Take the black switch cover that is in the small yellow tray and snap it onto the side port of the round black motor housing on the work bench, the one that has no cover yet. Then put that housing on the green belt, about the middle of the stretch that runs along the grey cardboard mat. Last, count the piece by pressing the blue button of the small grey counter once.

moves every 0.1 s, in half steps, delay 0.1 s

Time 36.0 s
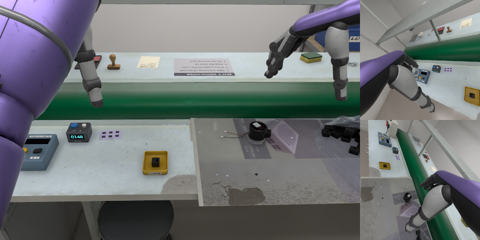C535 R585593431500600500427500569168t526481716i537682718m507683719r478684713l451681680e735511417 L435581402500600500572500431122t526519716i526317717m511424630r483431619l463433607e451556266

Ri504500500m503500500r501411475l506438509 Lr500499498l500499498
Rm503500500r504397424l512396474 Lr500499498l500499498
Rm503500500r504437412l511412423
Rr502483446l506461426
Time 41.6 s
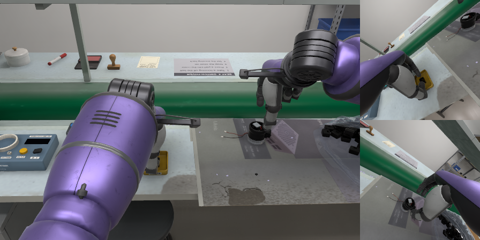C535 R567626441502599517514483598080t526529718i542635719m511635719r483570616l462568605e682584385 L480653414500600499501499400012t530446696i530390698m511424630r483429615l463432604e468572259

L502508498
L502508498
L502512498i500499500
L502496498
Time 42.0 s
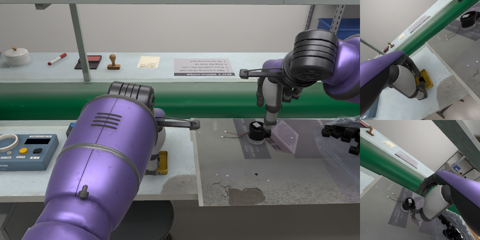C535 R567626441502599517514483598080t526529718i542635719m511635719r483570616l462568605e682584385 L479654414500600500501500400011t529445695i530391698m511424630r483429615l463432604e468572259

L501496496
hold
hold
hold
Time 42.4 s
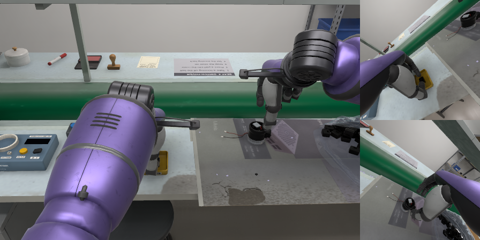C535 R567626441502599517514483598080t526529718i542635719m511635719r483570616l462568605e682584385 L479654414500600500502500400012t529445695i530390698m511424630r483429615l463432604e468573259

hold
R500504500 L504498497t500495500i500505500
R498514502
R493528505500502500500 Li501505500
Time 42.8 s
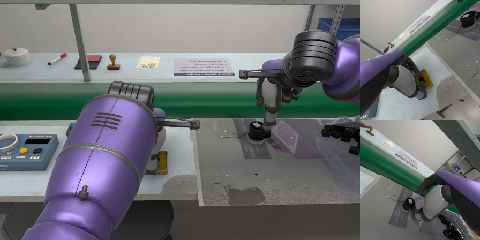C535 R567627441502599517514483598080t526529718i542635719m511635719r483570616l462568605e682584385 L480654414500600500502500400008t530443695i530393698m511424630r483429615l463432604e468573259

R491538508500504500500 Lt500498500i501505500
R491542508 Lt501498499i501505498m500500498r500500498l500500499
R493540507500502502500 Lt501492496i501510495m500500495r500500495l500499496
R499536506e484504503 Lt501486494i502514492m500501494r500500495l501499495
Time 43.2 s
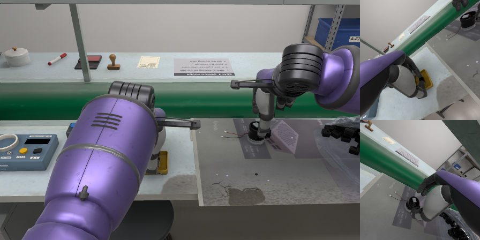C535 R565635443504599516516484597080t526529718i542635719m511635719r483570616l462568605e679586383 L480653414500600500502500400006t530442696i531396698m511424628r483430614l463432603e468573259

R501534504e488500504 Li502513493m500500494r500500495l501499496
R503536504e488502502 Lt502483494i503515493m500500494r500499495l501499496
R503536504 Lm500500495r500499495l501499496
R504526501 Lm500500495r499499495l501499496
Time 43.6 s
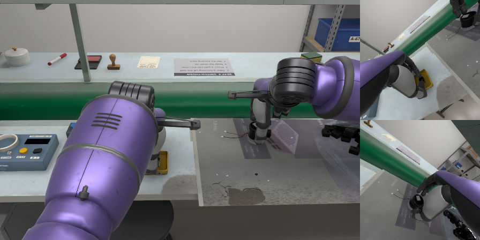C535 R565644445503599516517484597080t526529718i542635719m511635719r483570616l462568605e680586382 L480654414500600500502500400006t529442696i531396698m511424620r483429607l463430597e468573259

R502516502 Lm500500495r499499495l500499496
R502506500 Lm500500495r499499495l500499496
Lm500499496r500499496l500499496
Lm500498497r500498497l500499497
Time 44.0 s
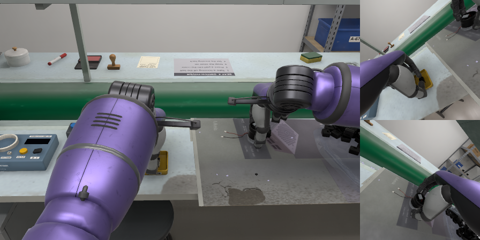C535 R565647445503599516517484597080t526529718i542635719m511635719r483570616l462568605e680587381 L480653414500600500502500400006t529442696i531396698m511424613r483428601l462428591e468573259

hold
Rt500505500i500496500m500496500 Lm500498498r499497499l500499499
Ri500495500m500495500 L502494498
Rt500505500i500495500m500495500 L502488498
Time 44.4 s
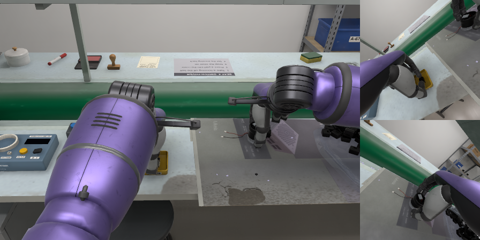C535 R565647445503599516517484597075t526531718i542633719m511633719r483570616l462568605e681587381 L480653414500600500502500400007t529442696i531396698m511421610r482426598l461427589e468573259

Rt500504500i500495500m500495500 L502484498
Rt500504500i500495500m500495500 L502480498
Rt500504500i500495500m500495500 L502478500
Rt500504500i500495500m500495500 L502472500
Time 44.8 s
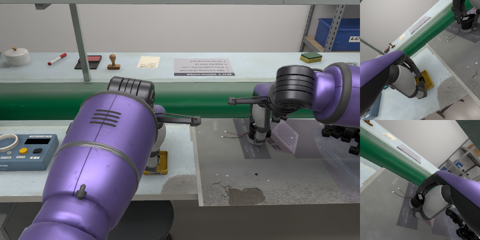C535 R565647445503599516517484597063t527536718i541626719m511626719r483570616l462568605e681587381 L480650414500600500502500400007t529442696i531396698m511421610r482425598l461427589e468573258

Rt500504500i500495500m500495500 L502462500
Rt499504500i500495500m500495500 L500454498
Rt499504500i500495500m500495500 L502452500
Rt499500500i500499500m500495500 L502458500
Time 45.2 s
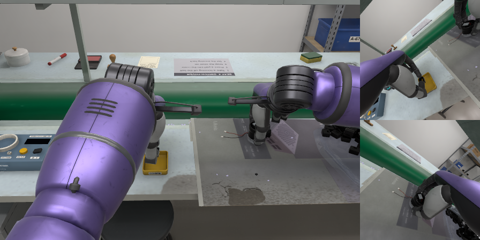C535 R565647445503599516517484597053t526541718i542620720m511620719r483570616l462568605e680587381 L479642414500600501502501400007t529442696i531396698m511421610r482425598l461427589e466571258

Rt501505499i500498499m500499499r500500499l501500499 L504468499
Rt501515497i499494498m500496498r500501496l501501496 L502480498
Rt502524495i499490498m499492497r500500495l501501495
Rt502525494i498488497m499489496r500500495l501501496 L502496500
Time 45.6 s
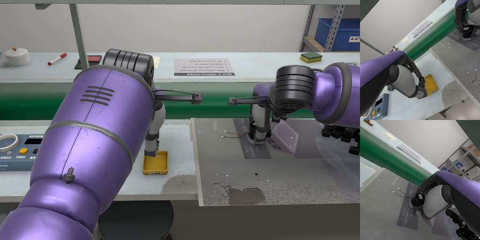C535 R565647445503599516517484597050t526542717i542619719m511619719r483571613l463569602e680587381 L479636414500600500502500400007t529442696i531396698m511421610r482425598l461427589e464570259

Ri498487497m500488496r500500495l501501496
Rr499501495l501501496
Rr499501495l501501496
R502494498r500501495l500501496 L504496497501502504500
